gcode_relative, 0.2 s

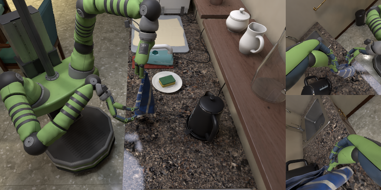R 644 114 153, 66 69 -31, 44 -68 -58, 25, tips 15 21 147, 23 61 144, 6 61 143. L 646 168 395, -12 21 -97, -51 82 24, 0, tips 14 -35 146, 24 -48 144, 7 -49 144. Camera 1096 -303 991, -45 47 -76, 72 70 1

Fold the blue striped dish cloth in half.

T1 G91 G1 X2.2 Y4.3 Z-2.4 A0.0 B0.0 C0.0 S24.9
